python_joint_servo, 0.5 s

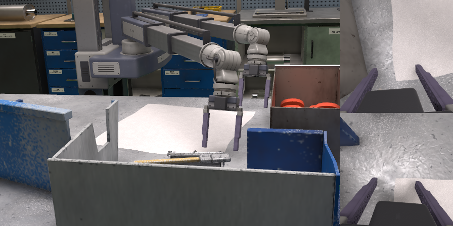R joints 54 210 229 -15 -75 47, 525 -937 38, -6 -35 -94, -99 16 0, 80. L joints -49 212 226 16 -77 -53, 589 -544 39, -6 -35 -94, -99 16 0, 80. Torso joints 553. Camera 699 -2167 550, -24 92 -31, 97 23 -5
right.servo_j([0.950, 0.210, 0.229, -0.261, -1.316, 0.812])
right.gripper.move(0.080)
left.servo_j([-0.851, 0.212, 0.226, 0.284, -1.345, -0.917])
left.gripper.move(0.080)
torso.move(0.553)

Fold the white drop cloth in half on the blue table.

left.servo_j([-0.851, 0.212, 0.227, 0.282, -1.346, -0.916])
torso.move(0.529)
